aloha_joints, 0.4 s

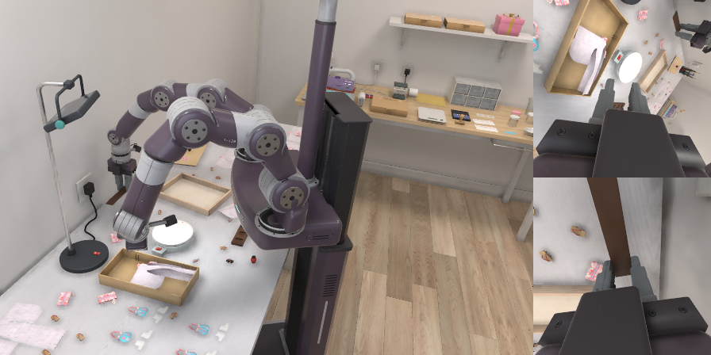R joints 28 64 22 53 0 40 -91, 510 -428 75, 0 0 -100, 89 -45 1, 27. L joints 7 26 37 94 62 51 -60, 422 78 226, -1 -69 -72, 0 -72 69, 24. Torso joints 755. Base. Camera 329 1049 986, -21 -84 -51, -98 21 7
[0.121, 0.448, 0.645, 1.646, 1.083, 0.889, -1.045, 0.26, 0.488, 1.120, 0.388, 0.925, -0.001, 0.701, -1.595, 0.29, 0.755, 0.000, 0.000, 0.000]

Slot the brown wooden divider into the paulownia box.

[0.121, 0.448, 0.645, 1.646, 1.083, 0.889, -1.045, 0.26, 0.483, 1.044, 0.418, 0.992, 0.001, 0.687, -1.591, 0.19, 0.755, 0.000, 0.000, -0.001]
